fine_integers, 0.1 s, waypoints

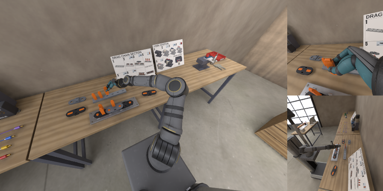R 592 153 178, 1 82 -57, 99 -6 -8, 7, tips 12 25 105, 18 42 105, 4 46 105. Base. Head -26 49. Camera 11 124 686, 59 -29 -75, -44 -90 0
59217,15255,17848,-17107,-15391,-8186,665,1167,2504,10461,1788,4219,10550,353,4640,10478,0,0,0,-4503,8488

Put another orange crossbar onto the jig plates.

53410,14730,17848,-17026,-15443,-8115,0,1272,2990,10359,1784,4097,10479,356,4605,10463,-19,-61,0,-4477,8492
